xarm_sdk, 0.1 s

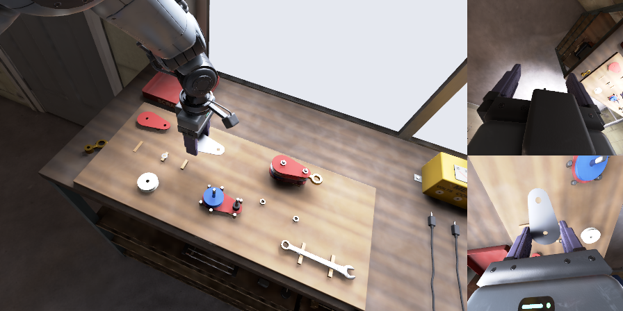R 331 -609 100, 0 0 -100, -91 42 0, 56. L 527 -7 349, 0 0 -100, 0 -100 0, 94. Camera -86 -631 632, 57 -10 -82, -5 -99 9
right.set_servo_cartesian([330.7, -608.6, 100.1, -179.9, -0.1, -114.5])
right.set_gripper_position(510)
left.set_servo_cartesian([527.0, -7.0, 349.4, 179.9, 0.0, 0.0])
left.set_gripper_position(850)

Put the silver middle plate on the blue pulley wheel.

right.set_servo_cartesian([306.8, -616.9, 104.1, -180.0, -0.2, -114.5])
right.set_gripper_position(419)
left.set_servo_cartesian([527.0, -7.0, 349.4, 180.0, 0.0, 0.0])
